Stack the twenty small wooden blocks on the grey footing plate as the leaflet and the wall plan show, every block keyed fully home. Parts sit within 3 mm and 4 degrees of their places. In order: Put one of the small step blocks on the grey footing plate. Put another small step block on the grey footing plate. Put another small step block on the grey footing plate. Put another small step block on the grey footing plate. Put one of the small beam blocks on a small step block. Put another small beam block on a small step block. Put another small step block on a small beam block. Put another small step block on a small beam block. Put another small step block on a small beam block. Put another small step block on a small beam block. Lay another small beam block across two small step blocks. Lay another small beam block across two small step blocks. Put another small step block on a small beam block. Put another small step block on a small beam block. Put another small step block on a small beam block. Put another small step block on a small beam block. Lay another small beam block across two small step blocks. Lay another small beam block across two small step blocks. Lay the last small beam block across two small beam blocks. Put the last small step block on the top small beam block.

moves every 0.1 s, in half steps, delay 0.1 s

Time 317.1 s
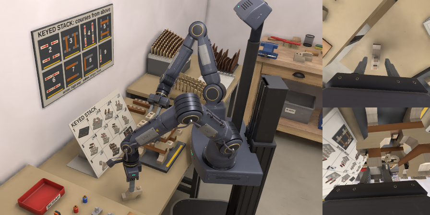C531 R503729605467562429591500458029e559627667 L484756509500600500471500596052e535641490

hold
hold
R503500499500500500521
hold
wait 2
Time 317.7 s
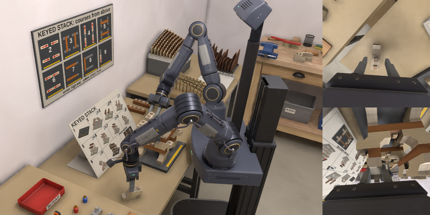C531 R503729605467562429591500458029e559627667 L484756509500600500471500596052e535641490

R502498501
hold
hold
hold
R503498503
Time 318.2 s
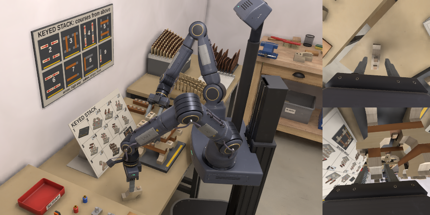C531 R503729605467562429591500458050e559627667 L484756509500600500471500596052e535641490

R506494513
R511486526
R514476540502500501500
R515472555504500500500
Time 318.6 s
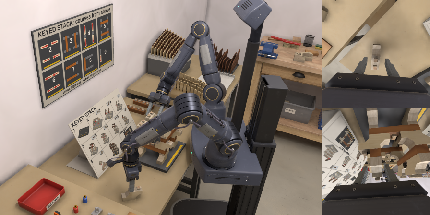C531 R504727609467563429591500458050e562626666 L484756509500600500471500596052e535641490

R511472571508500497500
R500478582511500494500
R490486591514500493500
R482494590516500491500
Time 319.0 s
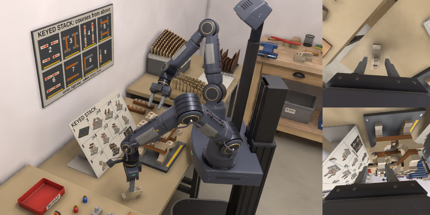C531 R505722622468567433591500458050e573622664 L484756509500600500471500596052e535641490

R474500582519502490500
R464506580521502491500
R455510575518500492500
R447514569518500492500
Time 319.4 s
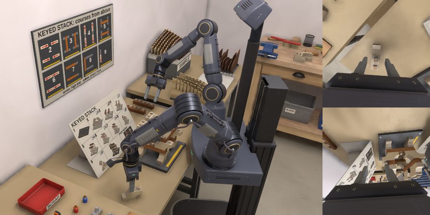C531 R498723644474579444590500457050e571622664 L484756509500600500471500596052e535641490

R440520560516502491500
R433524551516502493500
R429524545515502495500
R428524540513500494500
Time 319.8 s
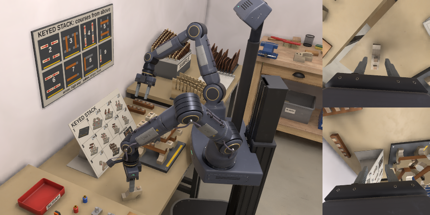C531 R484727657479586454590499456050e558627667 L484756509500600500471500596052e535641490

R427524538513500494500
R427526538514502497500
R427528538514502497500
R429530539513502494500
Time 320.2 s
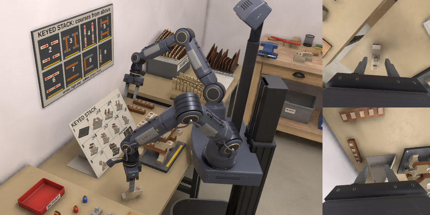C531 R467733666482591463590500456050e543636667 L484756509500600500471500596052e535641490

R430532535513502494500
R430540526513502494500
R435552513512500496500
R444560499512500496500
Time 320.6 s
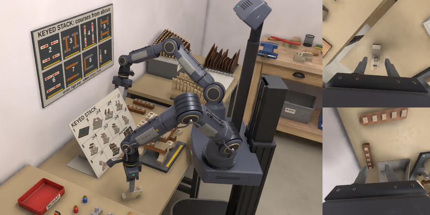C531 R451742672487595472589499455050e527649665 L484756509500600500471500596052e535641490

R457564489510502497500
R470562484507502498500
R482554486
R491542490
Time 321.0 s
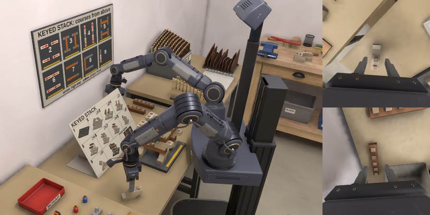C531 R443756670489597478589500455050e517662661 L484756509500600500471500596052e535641490

R496530494
R497516497
R501508498
hold
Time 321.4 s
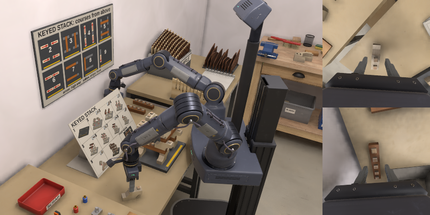C531 R441762669489597478589500455050e514667661 L484756509500600500471500596052e535641490

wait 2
R503498499
R503502499
R501506498
R501510498
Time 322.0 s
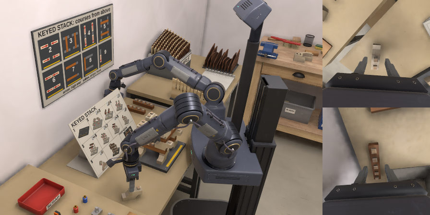C531 R441762669489597478589500455050e514668661 L484756509500600500471500596052e535641490

R501510498502500501500
R501510498
R499508497
R501510498
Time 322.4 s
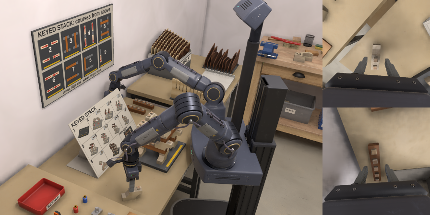C531 R441764669489597479589501455050e513669660 L484756509500600500471500596052e535641490

R501510496
R501508496
R501508498
R501510498
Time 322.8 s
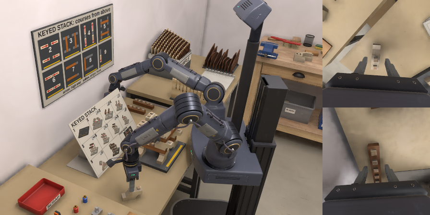C531 R441767668489597479589500455050e512671660 L484756509500600500471500596052e535641490

R499510497
R499508497
R499508497
R499508497
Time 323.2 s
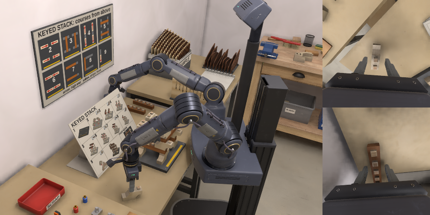C531 R440769668489597479589500455050e512673660 L484756509500600500471500596052e535641490

R501510498
R501508498
R501506498
R501502498
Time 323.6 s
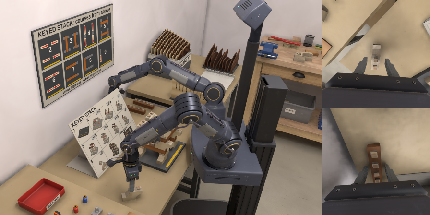C531 R440771667489597479589500455050e511674660 L484756509500600500471500596052e535641490

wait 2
R503498499500500500460
R503498499500500500460
R503498499500500500460
hold
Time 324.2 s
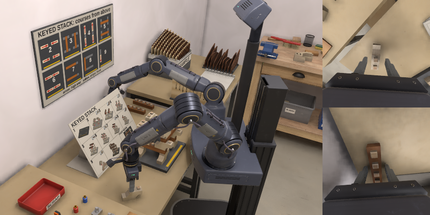C531 R440772667489597479589500455046e511675660 L484756509500600500471500596052e535641490

R502498501500500500461
hold
hold
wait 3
R506486502
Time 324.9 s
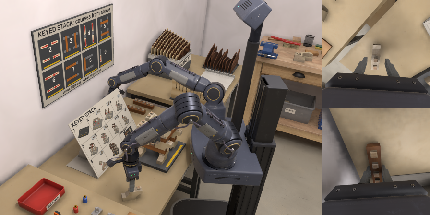C531 R440772667489597479589500455029e511675660 L484756509500600500471500596052e535641490

R509472506
R516456513
R524448520
R534440528
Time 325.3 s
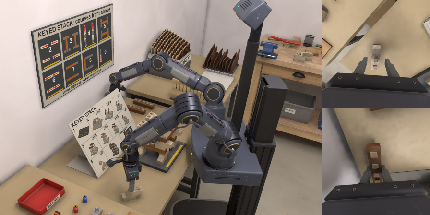C531 R442765669489597479589500454029e513670660 L484756509500600500471500596052e535641490

R542436534
R549432534
R554432526
R559430508
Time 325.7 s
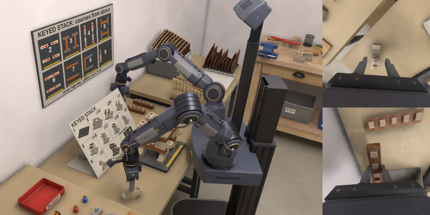C531 R451752676489597479589501454029e521657664 L484756509500600500471500596052e535641490

R564432491
R566436479e559432498
R566442470498498499500
R563444467
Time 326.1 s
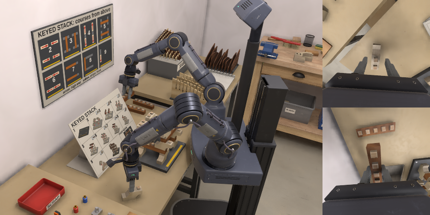C531 R465738674488597479589501455029e533641664 L484756509500600500471500596052e535641490

R565442466
R565442466501498498500
R563444465
R563442465
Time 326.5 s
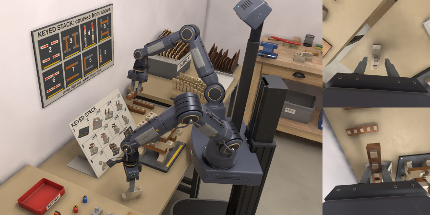C531 R478725666489597479590501456029e548629661 L484756509500600500471500596052e535641490

R566440464498498499500
R559444454
R552450443
R541464430
